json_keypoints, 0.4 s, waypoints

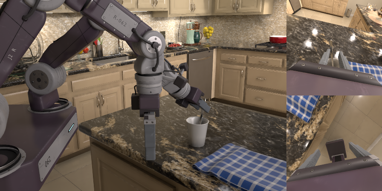R 405 -40 153, 0 0 -100, 0 -100 0, 110. L 603 286 138, 59 53 -61, 67 -75 0, 33. Camera 410 -694 480, -3 96 -28, 100 2 -3
{"right": {"points": [405.4, -40.0, 272.5, 405.2, 24.9, 152.5, 405.1, -105.1, 152.6]}, "left": {"points": [532.1, 222.3, 211.1, 620.2, 266.0, 137.5, 584.9, 305.5, 137.6]}}

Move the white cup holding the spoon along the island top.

{"right": {"points": [405.5, -40.0, 272.7, 405.4, 25.0, 152.6, 405.3, -105.0, 152.7]}, "left": {"points": [525.1, 215.2, 219.0, 623.6, 246.7, 144.8, 566.9, 310.1, 145.1]}}
